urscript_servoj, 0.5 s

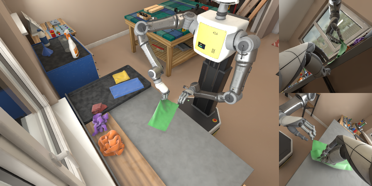R joints 85 43 -123 113 52 -6 18, 497 -42 71, 0 0 -100, -4 100 0, 0, tips 17 43 136, 26 55 136, 6 55 137, -11 51 131. L joints 9 16 -88 79 -81 -102 116, 389 42 3, 84 20 -51, -49 -12 -86, 30, tips 15 -28 134, 25 -73 136, 6 -74 135, -11 -75 131. Torso joints 792. Base. Camera 1138 607 1061, -37 -59 -72, -81 59 -7
servoj([1.4804, 0.7534, -2.1484, 1.9758, 0.9098, -0.1120, 0.3097]) # right
rq_move(255) # right
set_thumb([0.017, 0.043, 0.136]) # right
set_index([0.026, 0.055, 0.136]) # right
set_middle([0.006, 0.055, 0.137]) # right
set_ring([-0.011, 0.051, 0.131]) # right
servoj([0.1618, 0.2811, -1.5410, 1.3875, -1.4172, -1.7820, 2.0191]) # left
rq_move(182) # left
set_thumb([0.015, -0.028, 0.134]) # left
set_index([0.025, -0.073, 0.136]) # left
set_middle([0.006, -0.074, 0.135]) # left
set_ring([-0.011, -0.075, 0.131]) # left
set_torso([0.792])
set_base([0.000, 0.000, 0.0000])

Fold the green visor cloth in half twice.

servoj([1.4818, 0.7534, -2.1493, 1.9761, 0.9108, -0.1113, 0.3098]) # right
rq_move(254) # right
set_thumb([0.020, 0.065, 0.128]) # right
set_index([0.023, 0.045, 0.132]) # right
set_middle([0.006, 0.047, 0.133]) # right
set_ring([-0.011, 0.052, 0.131]) # right
servoj([0.1347, 0.1833, -1.4157, 1.2785, -1.4408, -1.7773, 2.0125]) # left
set_index([0.025, -0.074, 0.136]) # left
set_ring([-0.011, -0.074, 0.131]) # left
set_base([0.000, 0.000, 0.0001])
